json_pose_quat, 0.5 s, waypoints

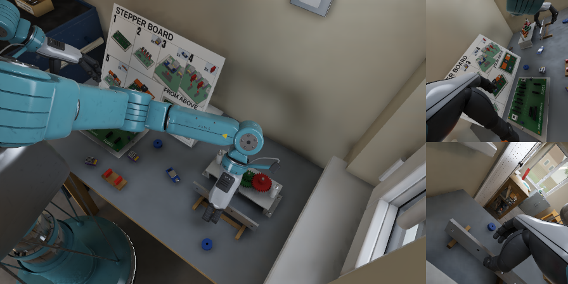R 194 -513 55, 0 0 -100, -96 29 0, 45, tips 15 17 124, 21 77 125, 4 77 125. L 367 -15 180, 0 0 -100, -59 80 0, 96, tips 15 12 123, 21 -106 124, 4 -106 125. Base. Camera -119 -539 786, 57 12 -81, 31 -95 7
{"right": {"position": [0.194, -0.513, 0.055], "rotation": [0.001, -0.595, 0.803, -0.001], "gripper": 0.045, "thumb": [0.015, 0.017, 0.124], "index": [0.021, 0.077, 0.125], "middle": [0.004, 0.077, 0.125]}, "left": {"position": [0.367, -0.015, 0.180], "rotation": [0.001, -0.312, 0.950, -0.001], "gripper": 0.096, "thumb": [0.015, 0.012, 0.123], "index": [0.021, -0.106, 0.124], "middle": [0.004, -0.106, 0.125]}, "base": [0.000, 0.000, 0.000]}

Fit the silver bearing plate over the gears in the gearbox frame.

{"right": {"position": [0.179, -0.508, 0.056], "gripper": 0.056, "thumb": [0.015, 0.011, 0.124], "index": [0.021, 0.083, 0.125], "middle": [0.004, 0.083, 0.125]}}
